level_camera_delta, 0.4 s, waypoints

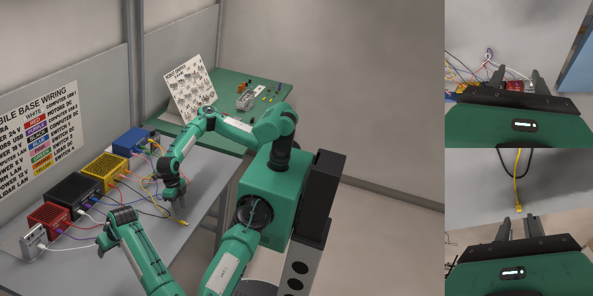R -78 1101 1247, 27 96 -12, 40 0 92, 37. L -282 1006 919, -30 91 28, -68 0 -73, 59. Base. Camera 1178, 5 53 85, 100 -9 0

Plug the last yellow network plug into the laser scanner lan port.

R499518501500500500500 L500500500500500500500 B500500500
